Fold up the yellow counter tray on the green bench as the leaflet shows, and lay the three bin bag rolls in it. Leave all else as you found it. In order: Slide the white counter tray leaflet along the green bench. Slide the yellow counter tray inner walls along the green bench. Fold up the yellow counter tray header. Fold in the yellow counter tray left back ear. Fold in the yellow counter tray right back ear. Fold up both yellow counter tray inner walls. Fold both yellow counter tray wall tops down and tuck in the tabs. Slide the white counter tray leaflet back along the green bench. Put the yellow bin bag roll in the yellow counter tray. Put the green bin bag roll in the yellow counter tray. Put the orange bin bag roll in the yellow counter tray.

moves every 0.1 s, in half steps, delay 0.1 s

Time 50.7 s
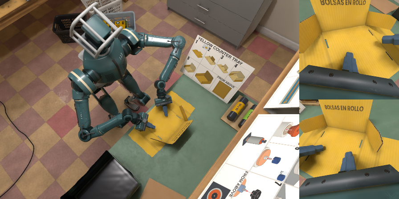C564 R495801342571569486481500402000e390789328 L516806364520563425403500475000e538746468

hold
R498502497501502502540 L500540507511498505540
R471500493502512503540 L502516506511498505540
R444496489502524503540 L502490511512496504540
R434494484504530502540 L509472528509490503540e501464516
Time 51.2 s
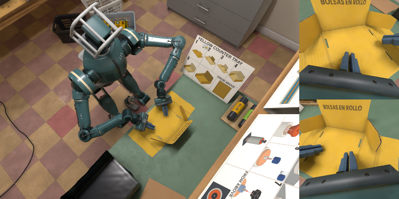C564 R494801341570569484477501403009e389789328 L516806365519564426403499474011e538745468

R436494483505530504540 L516460552507480503540e501466533
R440498480505530504540 L525470587507466507540e502476559
R448502477507530503540 L534480607508454509540e501486572
R453504469508530504535 L539490600508454509533e498492564
R454504461508530504500 L539498580507458510500e497494553
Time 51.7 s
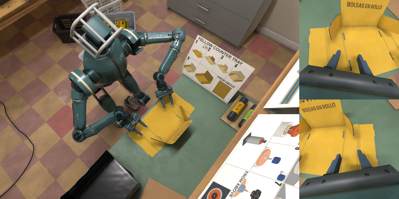C564 R477800337562572470452504412054e379789328 L522799382532571437412497452056e538739480

R460504459509528503500 L541504564505462511500e496498544
R469506465507522503500 L540506552504466509500
R480512477 L532508536502478506500
R488520486501504502500 L521512524501488504500
R494526495 L512522514
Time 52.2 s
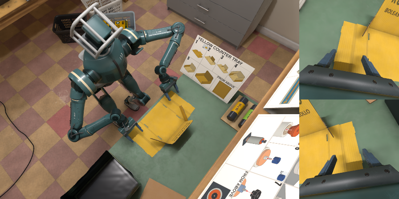C564 R468801328553576462435508425080e373787327 L531799398544576452432493427080e537739491

R499530498 L506532505
R499528498 L501532502
R499522498 L498528501
R500518500 L500520500
R500516500 L500514500
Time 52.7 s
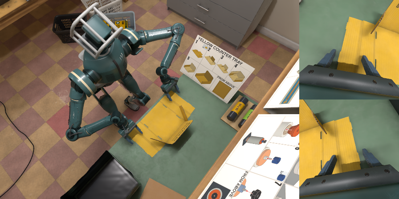C564 R467808327552576462434508425080e370788329 L533806400544576453434492426080e537743492

hold
L502512499501500502500
hold
hold
R506510513 L493510493e501496487
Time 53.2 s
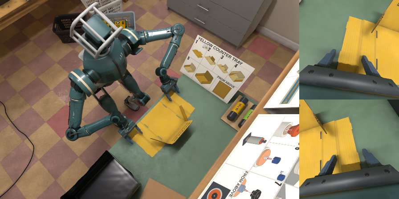C564 R467808327553575461434507425080e370789329 L533807400545576453433493426080e537743491

R510506525503500501500 L484508484
R515506533 L477506477
R519504528 L474506476498502504500
R515504519 L482506481
R513502520 L483504482
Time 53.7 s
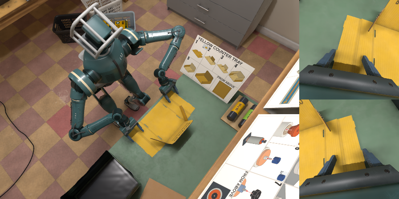C564 R469808330551576459433505426083e374791330 L531807398547576455435495424083e538742486

R513498520 L482500484
R513492520 L480494482
R513482520507494496505 L480484482495506506505
R516474523 L480472482
R518472526 L478468479
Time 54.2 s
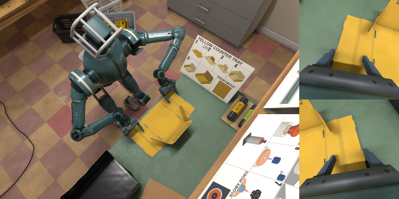C564 R469806330549576458432504426085e376791329 L531806397548576456436496424085e538742485

R521474527 L477470477
R520486525 L478482479
hold
hold
hold
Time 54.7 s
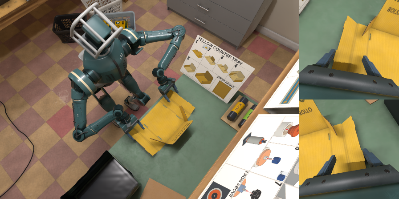C564 R470800331550576458432503426085e381790328 L529800396548576456435497424085e538739484

R502520506 L494516495
R491532497508496494500 L503528505e498512526
R487536492 L507534510e497514528
R489530491 L508530512
R494520492502498499514 L506520508498502501514
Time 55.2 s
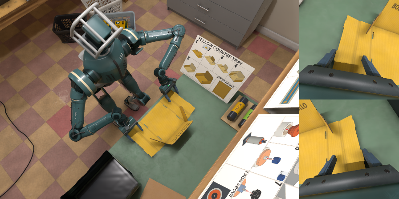C564 R468805330552576461434507426080e373790329 L531804398545576454434494425080e538741488

R499510498 L501510502
R508504509 L493504490
R515502514500500500490 L490502485501498502490
R517492518501500502500 L487492485
R512480514 L488480486
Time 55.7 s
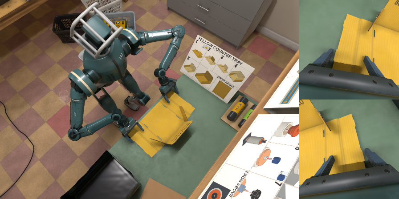C564 R468808331552576461434507425092e373791330 L530807397545576453434493425090e538742487

R516468523 L482466481
R522464529 L474464476
R528468534 L470466470e501480473
R530478537e542498498 L465476466495506503505e499482467
R530490537507496496506e536488492 L463486463
